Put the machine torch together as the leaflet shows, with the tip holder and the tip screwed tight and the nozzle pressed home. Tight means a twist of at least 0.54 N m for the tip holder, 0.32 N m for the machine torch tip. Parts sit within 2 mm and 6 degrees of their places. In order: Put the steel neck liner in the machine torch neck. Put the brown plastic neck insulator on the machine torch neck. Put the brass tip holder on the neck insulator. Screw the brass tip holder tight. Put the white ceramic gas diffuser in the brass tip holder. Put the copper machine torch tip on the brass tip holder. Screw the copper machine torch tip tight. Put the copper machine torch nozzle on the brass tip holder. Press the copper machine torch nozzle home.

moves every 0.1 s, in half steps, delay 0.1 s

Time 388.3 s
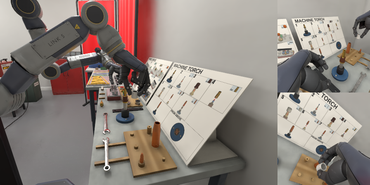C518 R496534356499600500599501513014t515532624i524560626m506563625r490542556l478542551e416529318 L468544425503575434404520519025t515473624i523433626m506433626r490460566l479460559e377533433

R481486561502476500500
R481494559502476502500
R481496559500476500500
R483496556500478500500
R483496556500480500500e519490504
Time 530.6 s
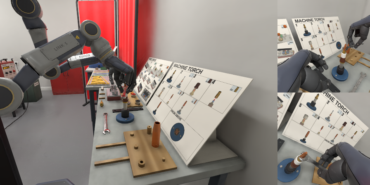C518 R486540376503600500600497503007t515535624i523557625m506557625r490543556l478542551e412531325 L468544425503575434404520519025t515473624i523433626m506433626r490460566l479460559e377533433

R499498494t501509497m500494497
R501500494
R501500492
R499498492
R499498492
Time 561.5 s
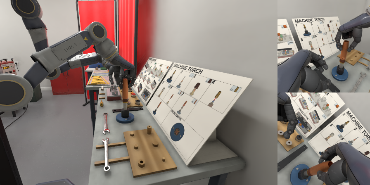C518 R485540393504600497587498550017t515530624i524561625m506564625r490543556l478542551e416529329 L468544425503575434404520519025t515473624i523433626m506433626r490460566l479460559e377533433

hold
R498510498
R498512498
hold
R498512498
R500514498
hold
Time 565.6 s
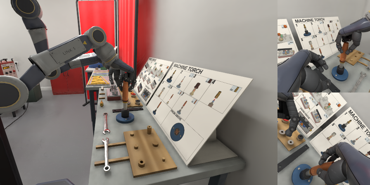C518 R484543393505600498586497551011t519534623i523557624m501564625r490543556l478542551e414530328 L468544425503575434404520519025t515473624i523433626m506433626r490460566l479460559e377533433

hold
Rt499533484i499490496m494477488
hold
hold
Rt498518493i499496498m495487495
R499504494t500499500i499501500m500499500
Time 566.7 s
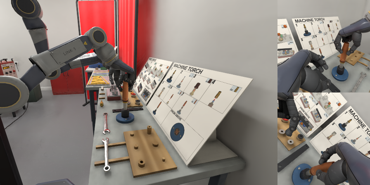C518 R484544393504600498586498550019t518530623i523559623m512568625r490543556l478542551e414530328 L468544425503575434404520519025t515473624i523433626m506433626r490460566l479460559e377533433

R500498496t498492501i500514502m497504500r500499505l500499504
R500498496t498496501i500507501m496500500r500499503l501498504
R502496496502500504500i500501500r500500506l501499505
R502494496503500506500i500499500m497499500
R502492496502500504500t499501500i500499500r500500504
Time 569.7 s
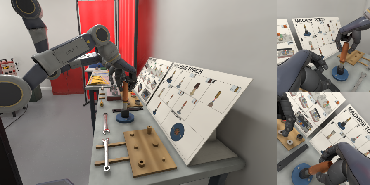C518 R485543391500600500587500550021t515527624i524563625m506563625r490540566l478539560e415530328 L468544425503575434404520519025t515473624i523433626m506433626r490460566l479460559e377533433

Rt501511497i499494498r500500497l501501497
Rt501511497m500494497r500500497l501501497
Rt501512497r500500497
Rm499493497r500500497l500500498
Rt501513497r500500497l500500498
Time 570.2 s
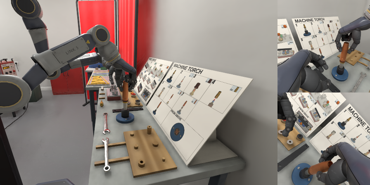C518 R485543391500600500587500550019t515528624i524563625m507563625r490540561l479540555e415530328 L468544425503575434404520519025t515473624i523433626m506433626r490460566l479460559e377533433

Rl500500498
Rr500501498l500501498
Rt501514496i499494498
Ri499493498r499501499
R498500500498500500500r499501499l500501499
R496500500496500498500t501515496m500492497
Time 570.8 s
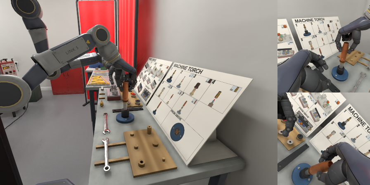C518 R485543391500600500587500550019t515529624i524563625m506563625r490541557l479541552e415530328 L468544425503575434404520519025t515473624i523433626m506433626r490460566l479460559e377533433

R496498500496500498500r500501499
R496498502r500501499
R498500502498500498500t502516495i498492498
R498500502498500498500r500501499
Rt502517495
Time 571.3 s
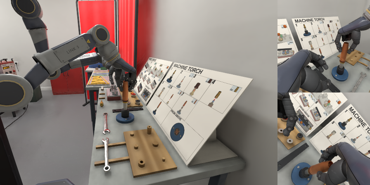C518 R485543392501600497587501550019t515529624i523562625m506562625r490542556l478542551e416529329 L468544425503575434404520519025t515473624i523433626m506433626r490460566l479460559e377533433

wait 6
Rt502521493i499490497m500490496
Rt502522493m500489496
R498502500m500489495
Rt502522492
R498504500
R498506500
R498506498
R498508498
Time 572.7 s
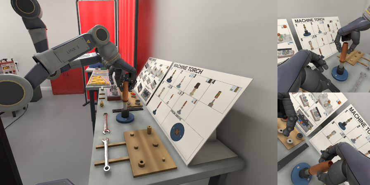C518 R485543392501600497587501550018t515529624i524562625m506562625r490543556l478542551e416529329 L468544425503575434404520519025t515473624i523433626m506433626r490460566l479460559e377533433

hold
R498510498
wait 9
R496510498
hold
R496512497
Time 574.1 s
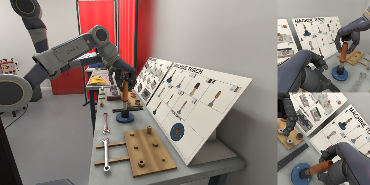C518 R485543392502600497587500550018t515529623i524562625m506562624r490543556l478542551e416529329 L468544425503575434404520519025t515473624i523433626m506433626r490460566l479460559e377533433

hold
R496514497
hold
R496516497
hold
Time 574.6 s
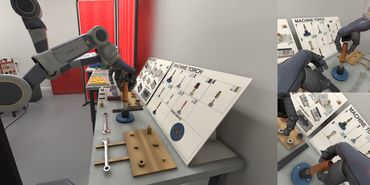C518 R485544392502600497587500550018t515529623i524562625m506562624r490543556l478542551e416529329 L468544425503575434404520519025t515473624i523433626m506433626r490460566l479460559e377533433

R497516494
R497516494
R495516495
hold
hold
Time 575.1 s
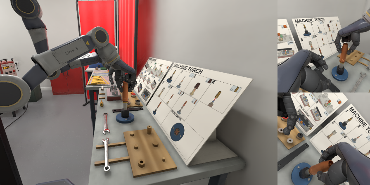C518 R485544392502600497587500550018t515529623i524562625m506562624r490543556l478542551e415530328 L468544425503575434404520519025t515473624i523433626m506433626r490460566l479460559e377533433

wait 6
Rt503520494m500490497
R498512496
R498510496t503518495i498491497m500491497
R496508497t502518495
R496506498i498492497m499492497
R498504498t502518495
hold
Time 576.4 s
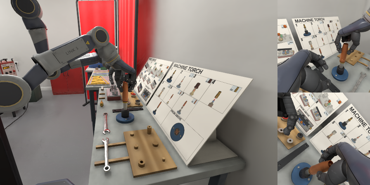C518 R485544392502600497587500550019t515529624i523562625m507562625r490543556l478542551e415530329 L468544425503575434404520519025t515473624i523433626m506433626r490460566l479460559e377533433

R498502498t502518495
R498500498i499492498
R500498498t502517495
hold
hold
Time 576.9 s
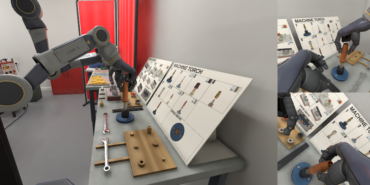C518 R485544392501600496587501550019t515529624i524562625m506562625r490543556l478542551e416529329 L468544425503575434404520519025t515473624i523433626m506433626r490460566l479460559e377533433

hold
hold
hold
hold
hold
R498498498
R498496498
hold
R498494498
hold
R498492498
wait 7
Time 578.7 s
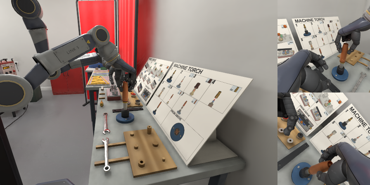C518 R485544392501600496587501550019t515529624i524563625m506563625r490543556l478542551e416529329 L468544425503575434404520519025t515473624i523433626m506433626r490460566l479460559e377533433

hold
R496492498
R498490498
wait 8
R498494498
R498498498t501513497i499494498m500493498
Rt500504499i500498499m500498499
Rt500499500i500501500m500501500
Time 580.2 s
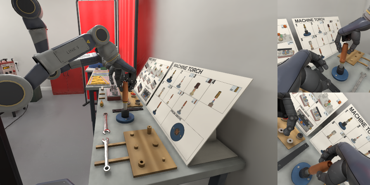C518 R485543392501600497587501550019t515529624i524563625m506563625r490543556l478542551e416529329 L468544425503575434404520519025t515473624i523433626m506433626r490460566l479460559e377533433

Rt500498500i500502500m500502500
Rt500497500i500503500m500503500
Rt500496500i500504500m500504500
Rt500491500i500510500m500510500r500498504l500500503
Rt500494500r500499504l500499503
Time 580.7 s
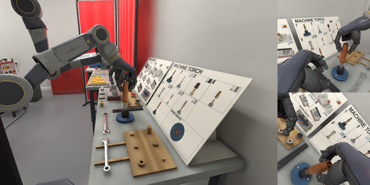C518 R485543392501600497587501550027t515525624i524567625m506566626r490543556l478542551e416529329 L468544425503575434404520519025t515473624i523433626m506433626r490460566l479460559e377533433

Rt500496500r500498507l501498506
Rl500499504
Rr500500504l500500503
Rr500500502l500500502
Rr500500502
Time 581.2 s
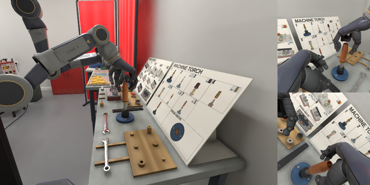C518 R485543392501600496587501550041t515519624i524575625m506575626r490540563l478540557e416529329 L468544425503575434404520519025t515473624i523433626m506433626r490460566l479460559e377533433

hold
Rr500500501l500500501
Rr500500501
hold
R498498500t500498500i500502500m500503500l501499501 Lt500503500i500497500m501498500
R498494500
R498490500t500496500i500504500m500504499 L496498500t500503500i500497500m500497500
R498482500 L496496500t501504500i500496500m500496500
R498474498t500497500i500503500m500503500 L496494500
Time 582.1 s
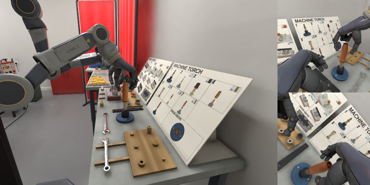C518 R485542392501600496587501550047t515516624i524577625m506578626r490540566l479539560e417529329 L468544425503575434404520519031t514476625i523430626m507430626r490460566l479460559e377533433

R500466498t500496500i500503500m500503500 L494494501t500505500i500495500m500495500
R500460498i500503500m500503500 L492494503t500503500i500497500m500497500
R498452498t500496500i500504500m500504500 L490494503t500506500i500494500m500494500
R498450496 L490494503t500503500i500498500m500498500
R498448486t501495500i500505500m500504500 L488494503t500507500i500494500m500494500
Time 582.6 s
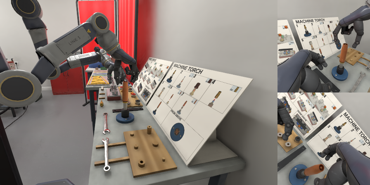C518 R485533392501600496587501550057t514511624i524583625m506583625r490540566l479539560e422527331 L467543426503575434404520518043t515482625i523424626m506424626r490460566l479460559e376533433

R497452474 L489492505t500503500i500497500m500498500
R495472456t500495500i500505500m500505500 L491490505t500507500i500493500m500493500
R493490440 L490490503t500503500i500497500m500497500
R494498434502500502500t500496500i499504500m500505500 L488490503t500507500i500494500m500493500
R494500434t500496500 L488490503t500503500i500497500m500497500
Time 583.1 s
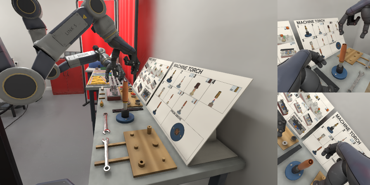C518 R485523383501600497587501550069t515505624i524589625m506589625r490540566l479539560e424526330 L464541427503575434404520519058t515490625i523416626m507416626r490460566l479460559e376533433

R494502434t500495500i500504500m500504500 L489490505t500507500i500493500m500493500
R494502434i500504500m500503500 L489492505t500504500i500496500m500496500
R494500436502500502500t500496500i500504500m500504500 L491492505t500507500i500494500m500494500
R495500440t500496500i500504500m500504500 L491492505i500496500
R495500444t500496500i500504500m500504500 L490492503t500506500i500494500m500494500
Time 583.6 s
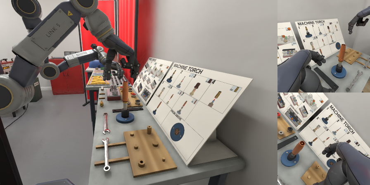C518 R484524365500600499586501550081t515499624i524595626m506595625r490540566l479539560e417529324 L462539429503575434404520518073t515497625i524409626m507409626r490460566l479460559e375533432

R494500448t500496500i500504500m500504500 L488492503t500505500i500495500m500495500
R495500454t500496500i500503500m500504500 L490492503t500505500i500494500m500494500
R493500461502500500500t500497500i500503500m500504500 L492494503t500505500i500495500m500495500
R494498466t500497499i500503499m500504500 L494496503t500505499i500496499m500495499
R495500472t500497499i500503499m500504500 L494496503t501504499i500496499m500495499
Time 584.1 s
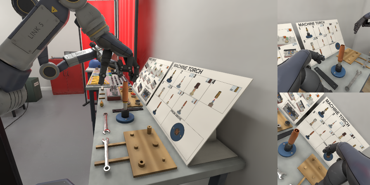C518 R483524353500600499586501550094t515492624i524601625m506601625r490540566l479539560e413530321 L460537430503575434404520518090t515506625i524400626m507401626r490460566l479460559e375533432

R496500480t501497499i500503499m500504500 Lt501504499i500496499m500495500
R497500488 L496498500
hold
R498498498t500499500
hold
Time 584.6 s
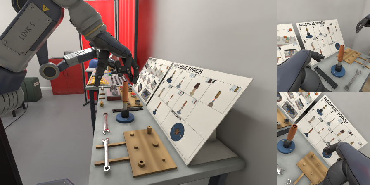C518 R482524348500600500586500550096t515488623i524605624m506606625r490540566l479539560e412531321 L459537430503575434404520519096t515512623i524395624m507394626r490460566l479460559e375533432

hold
hold
hold
hold
hold
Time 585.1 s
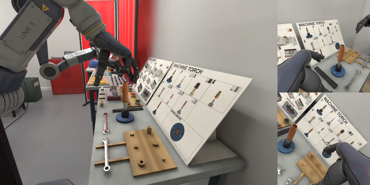C518 R482524347500600500586500550096t515488623i524606624m506606625r490540566l479539560e412531321 L459537430503575434404520519096t515512623i524394624m507394626r490460566l479460559e375533432

hold
hold
hold
hold
hold
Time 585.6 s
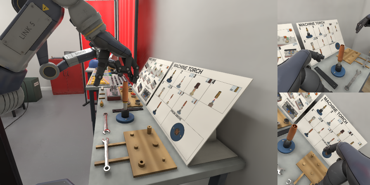C518 R482524347500600500586500550096t515488623i524606624m506606625r490540566l479539560e412531321 L459537430503575434404520519096t515512623i524394624m507394626r490460566l479460559e375533432

done
